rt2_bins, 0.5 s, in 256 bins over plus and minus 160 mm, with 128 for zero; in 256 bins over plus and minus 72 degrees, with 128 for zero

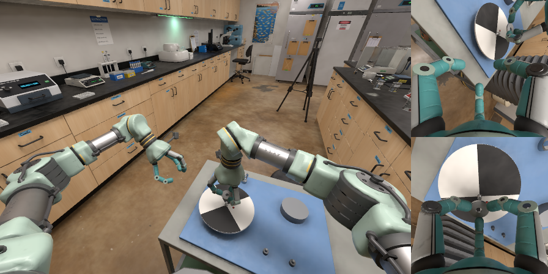R 488 117 108, 0 0 -100, 21 -98 0, 31, tips 0 -24 133, 20 11 132, -21 11 132. L 490 308 135, -1 -71 -71, -1 -71 71, 56, tips 0 36 137, 31 -18 137, -31 -18 137. Base. Camera 108 38 597, 77 33 -55, 39 -92 0

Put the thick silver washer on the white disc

0 129 128 101 128 128 128 227 128 128 128 128 128 128 128 128 128 128 128 128 128 128 128 155 128 128 128 128 128 128 128 128 128 128 128 128
